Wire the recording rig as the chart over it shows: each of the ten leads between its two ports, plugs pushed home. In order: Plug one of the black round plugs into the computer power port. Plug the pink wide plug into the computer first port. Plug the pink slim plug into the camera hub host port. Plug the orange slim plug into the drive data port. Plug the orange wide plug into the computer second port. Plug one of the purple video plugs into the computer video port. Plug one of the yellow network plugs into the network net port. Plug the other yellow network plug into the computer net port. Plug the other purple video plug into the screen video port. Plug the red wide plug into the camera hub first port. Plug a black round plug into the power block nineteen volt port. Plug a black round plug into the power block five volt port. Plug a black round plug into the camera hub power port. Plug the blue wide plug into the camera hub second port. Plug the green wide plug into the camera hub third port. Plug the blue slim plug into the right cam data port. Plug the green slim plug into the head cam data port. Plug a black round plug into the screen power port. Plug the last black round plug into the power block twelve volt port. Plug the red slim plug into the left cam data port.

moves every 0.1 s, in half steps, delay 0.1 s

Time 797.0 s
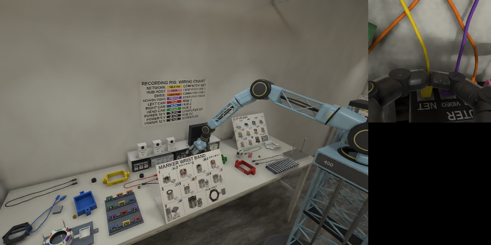C522 R530701553475596508416483448000t500487658i530595676m500507661r470595676e613549505

hold
R494498509
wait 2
R497498505
R498498500m500479486
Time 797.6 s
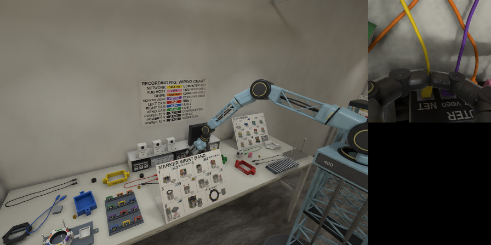C522 R530701553475596508416483448000t500487658i530595676m500507661r470595676e613549505

R500498498t500509494i500508496m500486490r500505498
R501498494t500500497i500519490m500499496r500514493
Rt500493500i500522486m500509499r500521488
R501498494t500492500i500520486m500511500r500521486
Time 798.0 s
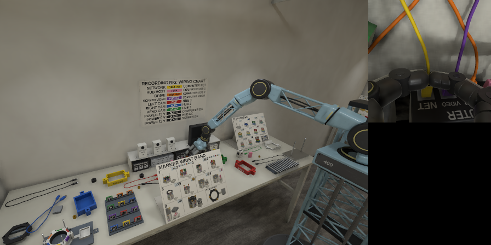C522 R530701553475596508416483448000t500487658i530599674m500508661r470597675e613548505

R503490495i500511491r500517487
R503482495t500497500i500510492m500504501r500510492
R504470493i500505496
R497460485500496500500
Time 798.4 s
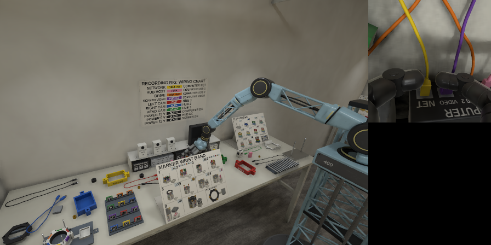C522 R531699552475596509416483448014t500480658i530622659m500518660r470623658e613546504

R467454462500482498500
R436456435498466498500i500501499
R416460423499456496500
R416468423499454496500
